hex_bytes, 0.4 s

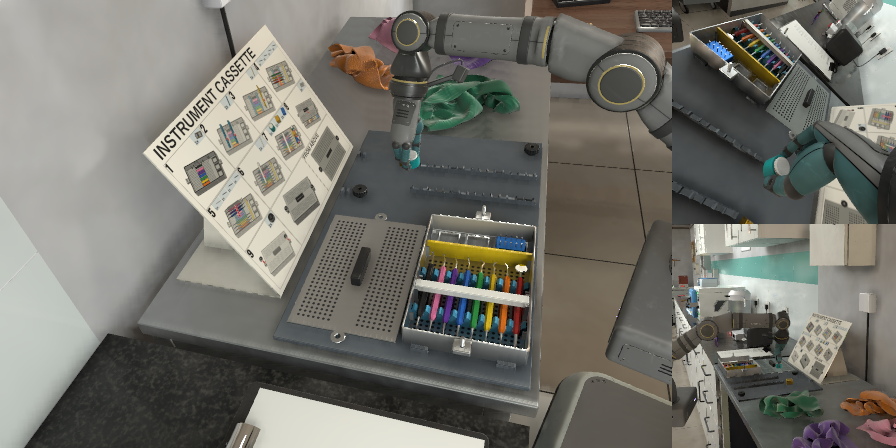R 76 566 787, 13 96 23, -47 26 -84, 14, tips 13 20 105, 13 56 105, 6 37 53. Base. Camera 642, -7 67 74, 99 11 0

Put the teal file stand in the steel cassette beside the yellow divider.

90991F7A388D6F7482FFF800800800800800800800800800800800800
